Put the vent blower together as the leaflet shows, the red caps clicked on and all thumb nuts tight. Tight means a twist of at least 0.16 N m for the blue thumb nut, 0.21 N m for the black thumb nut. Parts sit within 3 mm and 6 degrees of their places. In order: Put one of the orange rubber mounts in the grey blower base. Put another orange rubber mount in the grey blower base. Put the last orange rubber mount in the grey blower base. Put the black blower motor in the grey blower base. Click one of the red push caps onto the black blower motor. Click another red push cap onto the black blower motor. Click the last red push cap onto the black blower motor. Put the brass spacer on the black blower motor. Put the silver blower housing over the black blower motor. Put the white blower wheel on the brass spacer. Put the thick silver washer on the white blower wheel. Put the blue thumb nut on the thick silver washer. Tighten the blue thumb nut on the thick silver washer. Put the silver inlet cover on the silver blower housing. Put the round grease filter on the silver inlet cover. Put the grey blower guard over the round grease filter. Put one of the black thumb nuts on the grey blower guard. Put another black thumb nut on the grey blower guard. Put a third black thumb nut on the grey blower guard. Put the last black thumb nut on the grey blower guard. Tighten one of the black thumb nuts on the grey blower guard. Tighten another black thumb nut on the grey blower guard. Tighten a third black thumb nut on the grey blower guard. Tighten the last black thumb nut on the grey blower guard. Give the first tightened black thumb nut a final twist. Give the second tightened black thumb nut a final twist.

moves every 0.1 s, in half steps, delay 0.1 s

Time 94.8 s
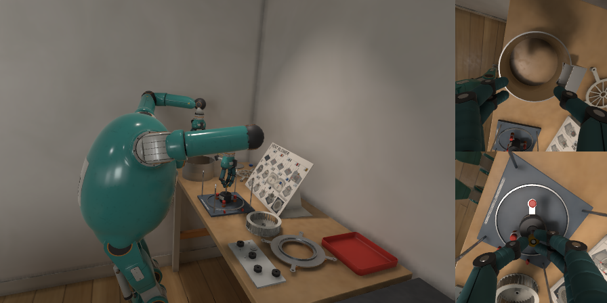C515 R510629570500600501559500581007t500488645i512512647m488513646e526553499 L464601668499600501583500556068t500543645i512458647m488458647e390542670

R500528500i500492497
R500526500
R500518500
hold
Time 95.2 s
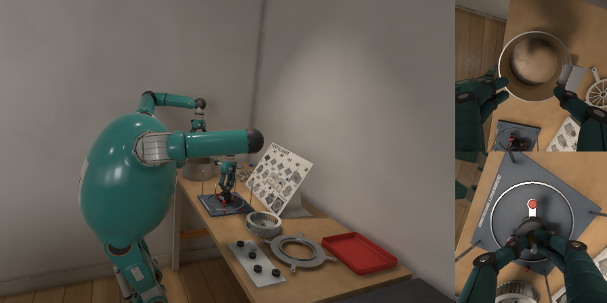C515 R510636570500600501558500581007t500488645i512512647m488513646e526557500 L464601668499600501583500556068t500543645i512458647m488458647e390542670

hold
hold
Lt500510501i500490501m500490501
Lt500530498i500470498m500470498
Lt500547489i500457491m500457491
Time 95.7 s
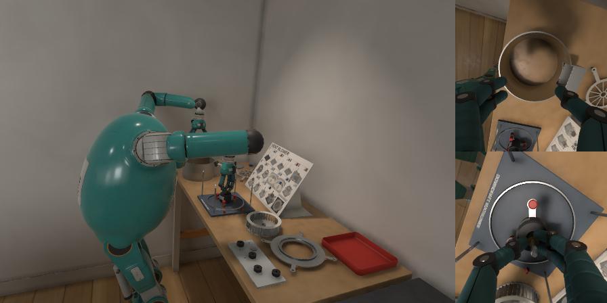C515 R510636570500600501558499581007t500488645i512512646m488512646e526557500 L464601668499600501583500556091t500555646i512447648m488447648e390542670

Lt500544482i500452481m500452481
Lt500530483i500467483m500467483
Lt500515489i500482489m500482489
hold
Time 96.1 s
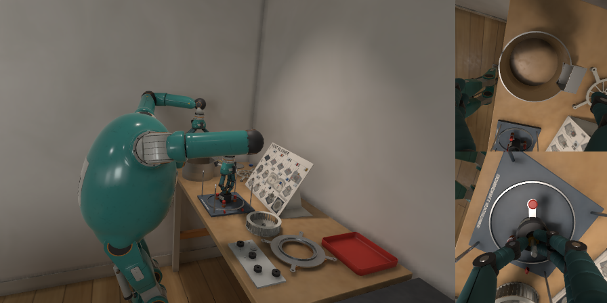C515 R510636570500600501558499581007t500488645i512512646m488513646e526557500 L464601668499600501583500556126t500597631i512400630m488400630e390542670

Lt500505495
hold
Rt500505498i500495498m500497499 L501502502500494500500t500496503i500505503m500505503
Rt500502499i500498499m500499499 L505506504500464500500t500488510i500513508m500513508
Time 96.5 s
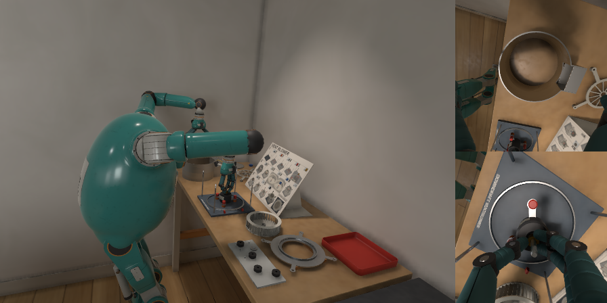C515 R510636570500600501558499581007t500487645i512512646m488513646e526557500 L464601669499600501582500558126t500601627i512399630m488399630e390542670

Rt500499500i500501500m500501500 L509514504499434498500t500488510i500512508m500513508
Rt500498500i500502500m500502500 L512518505499418498500t500487510i500512508m500512508
Rt500497500i500503500m500503500 L513522507500414500500t500487509i500510506m500511507
Rt500496500i500505500m500504500 L514526509500414500500t500494504i500507505m500505504
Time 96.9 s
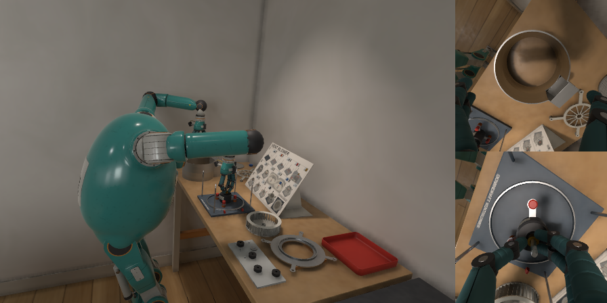C515 R510636570500600501558499581012t500485645i512514646m488515646e526557500 L467605670499600501537499593126t500586639i512414639m488414640e393543671

Rt500494500i500507500m500507500 L514530509500414500500t500495503i500506504m500505503e514502502
Ri500507500m500504500 L513538507500414500500t500497502i500505503m500505503e514500502
R500496500i500504500 L512542505501420497500t500494503i500505502m500506503
R500476500m500500501e498480496 L506542504499442498500t500499501i500502501m500502502
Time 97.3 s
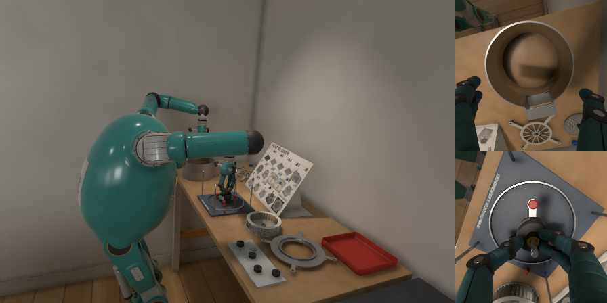C515 R510637570500600501558500581023t500480645i512520646m488520646e526558500 L469612671499600501482499598126t500581642i512420643m488420643e396544671

R500456500i500499500e496468493 L504536503500468500500t500495502i500506503m500504502
R501442497i500499500e496466488 L501522502500486500500t500502499i500499500m500499500
R502438490e497464481 Lt500501499i500499499m500500499
R507440470500502500500 Li500498499m500499499
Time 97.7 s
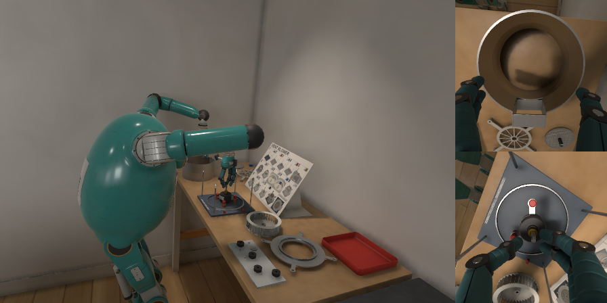C515 R510626570500600501559499581024t500479645i512520646m488520647e526552498 L470619672499600501460499592126t500578643i512423645m488422644e397545672

R510444445500504500500
R514448423500506500500 Lt500501500
R517452410498508501500
R518454403498508501500
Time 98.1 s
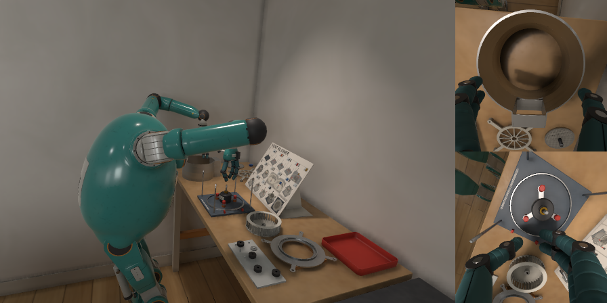C515 R513614557500600502561499579023t500479645i512520646m488520647e526545486 L470618672500600501460499592126t500580643i512421644m488422644e397545672

R518458400498506501500e478472397
R518462400498506501500
R518464400498508501500
R518464399497508499500
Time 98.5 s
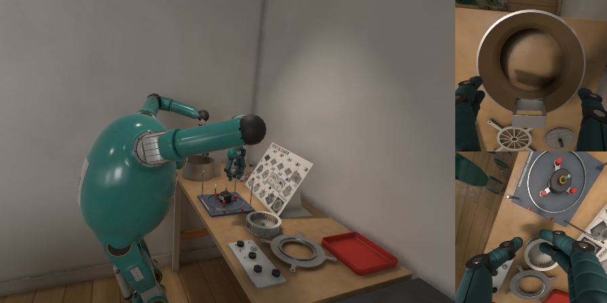C515 R517605535500600501566499575023t500479645i512520646m488520647e521539463 L470619672500600501460499592126t500580643i512421644m488422644e397545672

R517470397497506499500
R518474399498506501500
R516478400498508501500
R515488411497506499500
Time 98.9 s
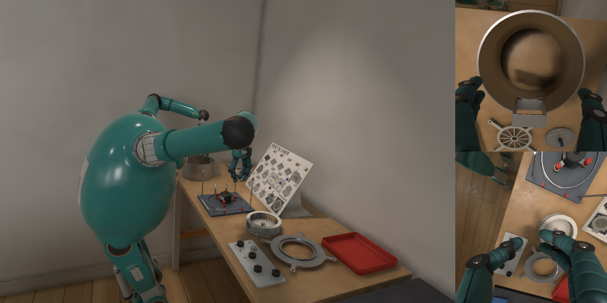C515 R521598509500600501570500571023t500479645i512520646m488520647e506539436 L470618672500600501460499592126t500580643i512421644m488422644e397545672

R512498427497506499500
R507510452
R503518476500502500500
R503514492
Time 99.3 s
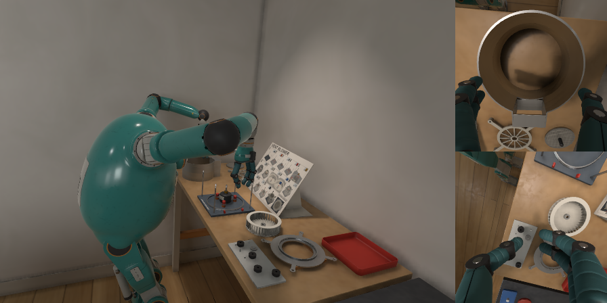C515 R522599498500600500572500569023t500479645i512520646m488520647e499540428 L470618672500600501460499592126t500580643i512421644m488422644e397545672

hold
hold
hold
L496518497
L495538496498498501500
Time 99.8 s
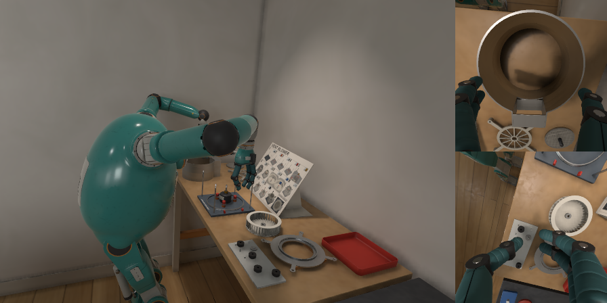C515 R522600498500600500572500569023t500479645i512520646m488520647e498540427 L470619672500600501460499592126t500580643i512421644m488422644e397546672

L496550497
L499554498
L499548498
L500534500t500503498i500496498m500496498
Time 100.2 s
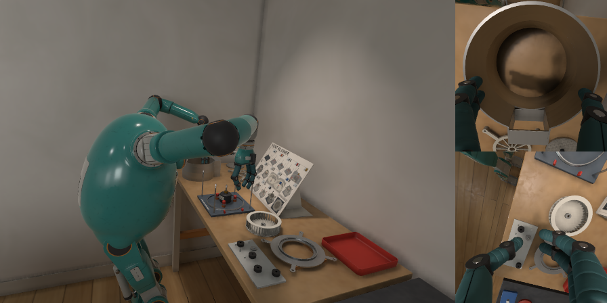C515 R522600498500600500572500569023t500479645i512520646m488520647e498540427 L469628671499600500460500591126t500580643i512421644m488422644e399548673

L500518500t500512492i500488492m500487492
Lt500512491i500487491m500487491
Li500491493
Lt500509494m500489493
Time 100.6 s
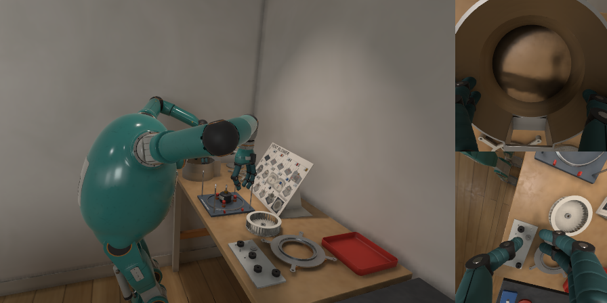C515 R522600498500600500572500569023t500479645i512520646m488520647e498540427 L469633671499600500460499591126t500585639i512413638m488417640e400549673

Lt500511493i500493495m500488492
Lt500512492i500492495m500486491
Lt500513491m500485490
Lt500515490i500490494m500483489
Lt500516488i500489493m500482488
Lt500518487m500480486
Lt500519486i500488492m500479486
Lt500521485i500487491m500477484
Lt500522484i500486490m500476483
Lt500523483i500485490m500475482
L502494499t500524481i500484489m500473480
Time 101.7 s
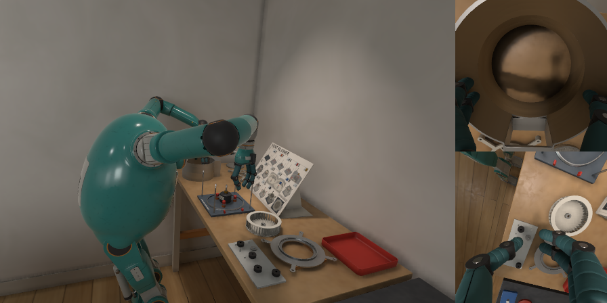C515 R522600498500600500572500569023t500479645i512520646m488520647e498540427 L469633671499600501460499591126t500585638i512413637m488416639e400549673

L502476499m500472479
L502454495500502500500t500526480i500484488m500472476
L509432478500514500500i500484488m500470471
L516422458500526500500m500469470
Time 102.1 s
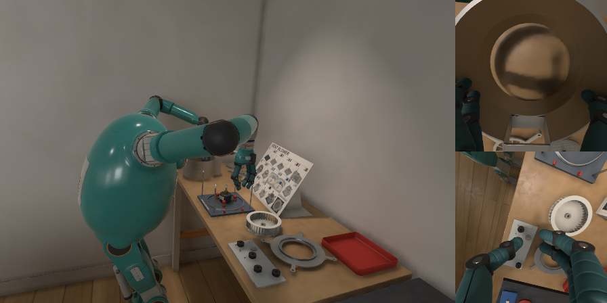C515 R522600498500600500572500569023t500479645i512520646m488520647e498540427 L470625669499600500464499593126t500582638i512410636m488415642e399547673

L524420442500532500500t500528479i500484488m500469468
L530426428500536500500i500484488m500470470e530480498
L533432420500538500500t500529478i500483487m500473471e545480495
L535438415498538501500m500475473e551482494
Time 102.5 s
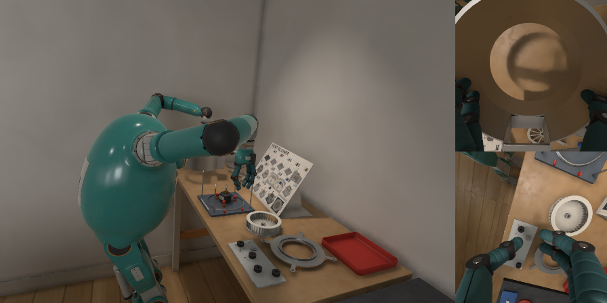C515 R522600498500600500572500569023t500479645i512520646m488520647e498540427 L476610657499600501486499599126t500582639i512410636m488414642e403544672

L536446412498540501500t500530477m500477475e559484492
L537446411499540498500t500531477i500482487m500480477
L538452408498538501500t500531476i500482486m500481477
L538454408498538501500i500481485m500480476
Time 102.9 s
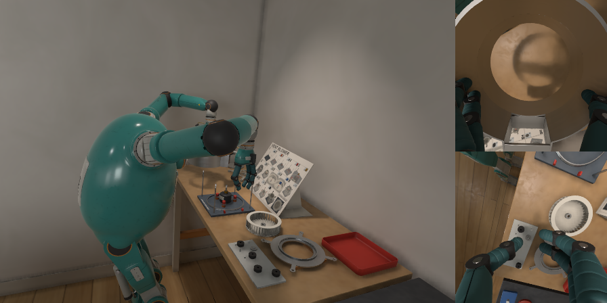C515 R523600498500600500572500569023t500479645i512520646m488520647e498540427 L484599637499600500516500599126t500584639i512412637m488416643e415541670

L539460406497540499500t500530475i500479484m500479476
L538464404497540499500i500478483m500479476
L540470403499540498500t500530475i500477482m500479476e582482458
L542476402499540498500t500530474i500476481m500479476e581482452
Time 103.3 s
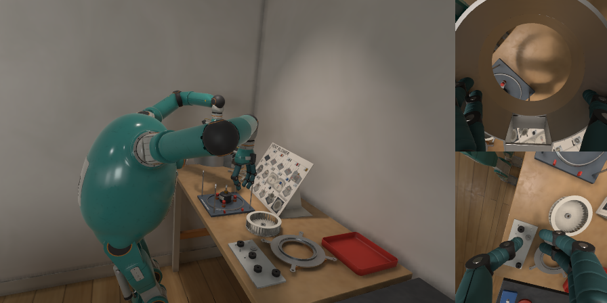C515 R522600498500600500572500569023t500479645i512520646m488520647e498540427 L494590614499600500549501587126t500585638i512413639m488417644e438537662

L541484400497542499500t500531474i500476479m500479476e582488444
L541490400497544499500t500531473i500472473m500479476
L541500400499544498500t500532472i500473473m500480476
R500502500 L540518403499544498500i500472471m500480476
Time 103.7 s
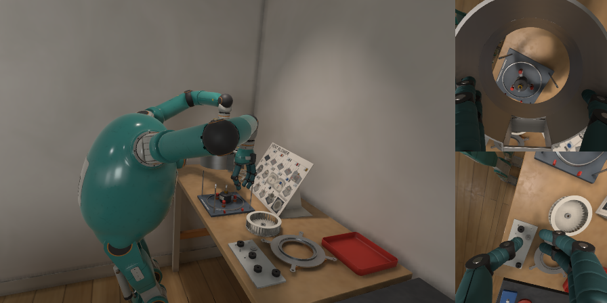C515 R523600498500600500572500569023t500479645i512520646m488520647e498540427 L502588594499600499572501569126t500583639i512412641m488416643e451535652

L537538411499542498500i500473471m500480477
L531558421497538499500t500534472i500475473m500480477
L523578441497532499500i500477475m500480477
L515588463499524498500i500480476m500480476
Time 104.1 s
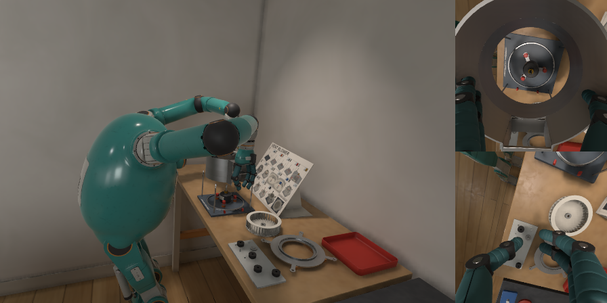C515 R523600498500600500572500569023t500479645i512520646m488520647e498540427 L510601574498600499591502541126t500584639i512413641m488416643e469543636

L507588483499512498500i500482478m500479477
L502576495i500483478m500479476
L499558498i500483478m500479476
L499540498i500482477m500479476
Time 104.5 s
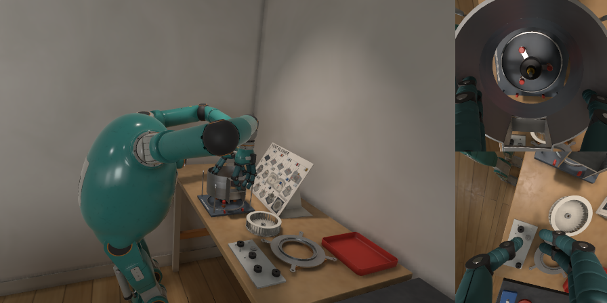C515 R523600498500600500572500569023t500479645i512520646m488520647e498540427 L512619572499600499593502536126t500585639i512414642m488417644e473552635

L500518500i500483479m500479476
Li500482477m500479476
Lt500532472i500483479m500479476
Li500482477m500479476
Li500483479m500479476
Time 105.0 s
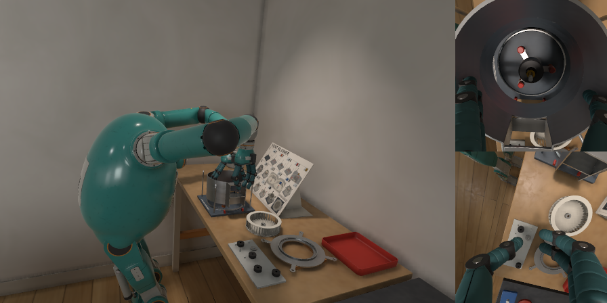C515 R523600498500600500572500569023t500479645i512520646m488520647e498540427 L512622572499600499593501536126t500585637i512414642m488417644e473554635

Li500482477m500479476
Lt500531473i500483479m500479476
Li500482477m500479476
Li500483479m500479476
Lt500531474i500482477m500479476
Li500483479m500479476
Lt500530475i500482477m500479476
Li500483479m500479476
Li500481477m500479476
Li500483479m500479476
Lt500530475i500481477m500479476
Li500483479m500479476
Lt500531474i500482478m500479476
Li500481477m500479476
Li500481477m500478476
Li500481477m500478476
Li500481477m500478476
Li500482478m500478476
Lt500531474i500481477m500478476
Lt500530475i500481477m500478476
Li500481477m500478476
Lt500530475i500481477m500478476
Li500481477m500478476
Li500481477m500478476
L499502498t500530474i500481477m500478476
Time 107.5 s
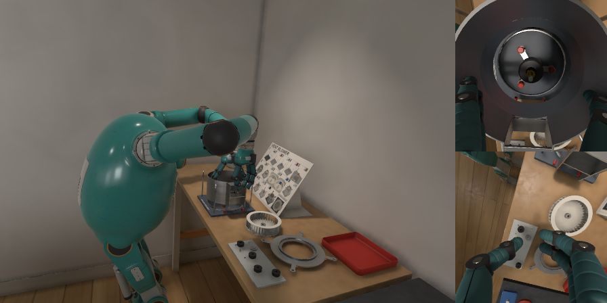C515 R523600498500600500572500569023t500479645i512520646m488520647e498540427 L512622572499600499593501536126t500585638i512414642m488418644e473554635

L498512496504498500500i500481477m500478476
L497520495507498501500t500531473i500481477m500478476
L500522496i500481477m500478476
L502518499i500481477m500478476
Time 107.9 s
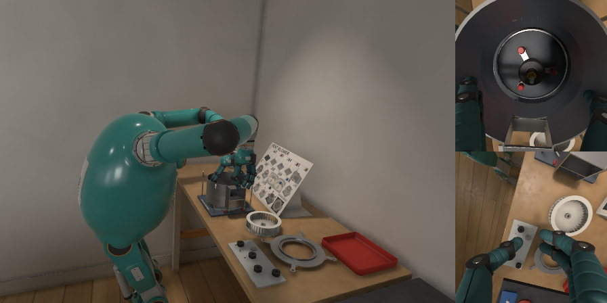C515 R523600498500600500572500569023t500479645i512520646m488520647e498540427 L511626571498600503593500537126t500585638i512414642m488418644e474556632

L500514500500500500500t500531472i500482478m500478476
L498510501i500481477m500478476
L499510498i500481477m500478476
L499506498t500531473i500481477m500478476
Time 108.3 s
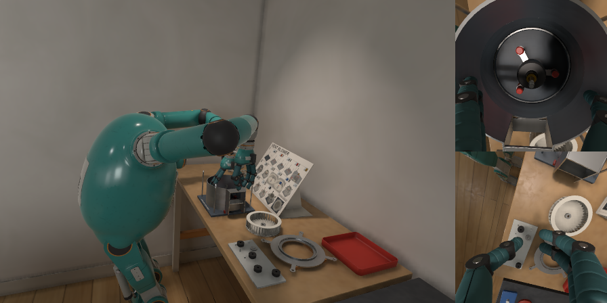C515 R523600498500600500572500569023t500479645i512520646m488520647e498540427 L511629571498600503593501537126t500585637i512414642m488418644e475557632

Lt500531474i500481477m500478476
Li500481477m500478476
Lt500530475i500481477m500478476
Li500481477m500478476
Li500481477m500478476
Lt500530475i500482479m500478476
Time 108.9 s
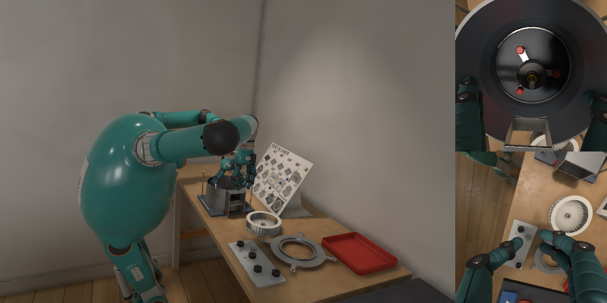C515 R523600498500600500572500569023t500479645i512520646m488520647e498540427 L511629571498600503593501537126t500585637i512414642m488418644e475558632

Li500481477m500478476
Li500481477m500478476
Lt500530474i500481477m500478476
Li500481477m500478476
Lt500531474i500482479m500478476
Li500481477m500478476
Lt500508496i500497495m500490491
Lt500506497i500497496m500495495
Lt500500501i500501499m500498497
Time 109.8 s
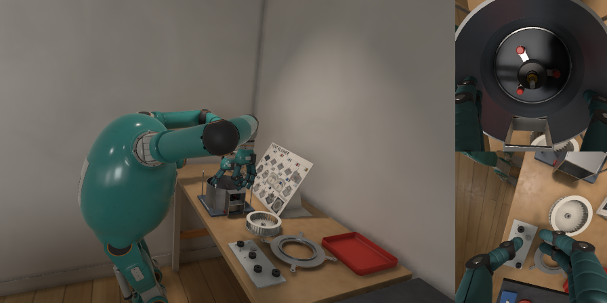C515 R523600498500600500572500569023t500479645i512520646m488520647e498540427 L511629571498600503593501537126t500586638i512415641m488418643e475558632

Lt500493506i500507504m500504502
Lt500489507i500511506m500508504
Lt500490506
Lm500505503
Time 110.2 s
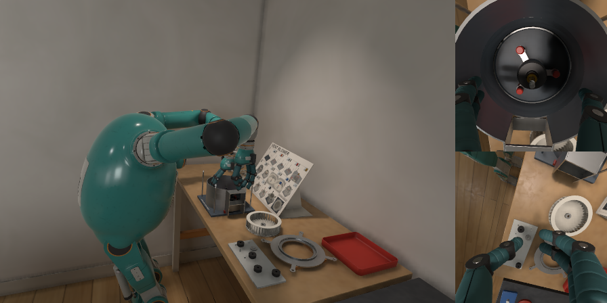C515 R523600498500600500572500569023t500479645i512520646m488520647e498540427 L511629571498600503593501537126t500579644i512422645m488422645e475558632

hold
hold
R513510511t500497500i500503500m500503500 L500478500
R528524524 L501454502
